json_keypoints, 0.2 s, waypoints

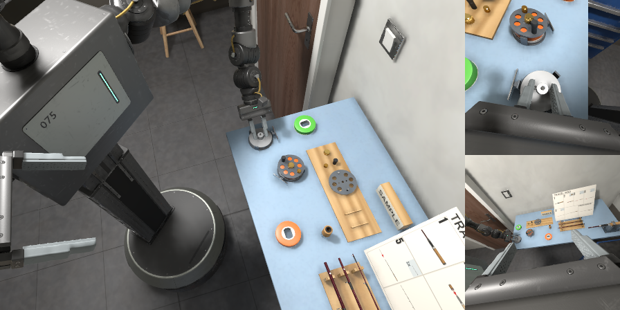R 366 -159 630, 54 61 -58, 75 -66 -1, 110. L 347 376 34, 46 -45 -76, -71 -71 0, 31. Base. Camera 643 -173 999, -31 39 -87, 87 49 -9
{"right": {"points": [301.9, -232.5, 699.5, 317.6, -116.1, 630.0, 414.8, -202.3, 629.1]}, "left": {"points": [292.4, 430.5, 125.2, 329.4, 357.9, 33.5, 365.3, 393.9, 33.6]}, "base": [0.0, 0.0, 0.000]}

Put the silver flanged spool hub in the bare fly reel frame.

{"right": {"points": [301.4, -233.1, 699.3, 317.1, -116.7, 629.8, 414.4, -203.0, 628.9]}, "left": {"points": [292.6, 430.2, 117.5, 340.6, 368.8, 25.7, 354.8, 383.1, 25.8]}}
